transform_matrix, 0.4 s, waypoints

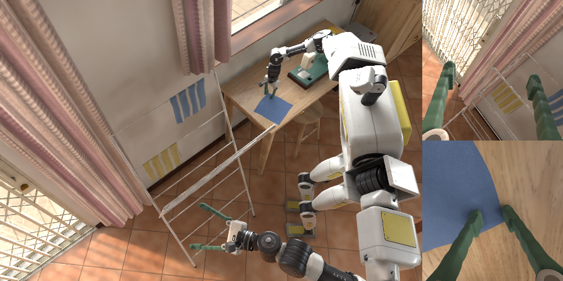R 350 -611 776, 0 0 -100, 71 -71 0, 35. L 662 500 1385, 93 -25 -26, -13 -90 41, 124. Camera 554 772 2408, 8 -51 -85, -99 -10 -4
right matrix: 0.709 0.705 -0.002 0.350 0.705 -0.709 0.000 -0.611 -0.001 -0.001 -1.000 0.776; gripper: 0.035
left matrix: 0.337 -0.127 0.933 0.662 0.347 -0.904 -0.249 0.500 0.875 0.407 -0.261 1.385; gripper: 0.124

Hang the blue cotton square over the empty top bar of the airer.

right matrix: 0.709 0.706 0.002 0.350 0.706 -0.709 -0.006 -0.612 -0.003 0.006 -1.000 0.771; gripper: 0.025
left matrix: 0.337 -0.127 0.933 0.663 0.346 -0.905 -0.248 0.498 0.875 0.406 -0.261 1.385
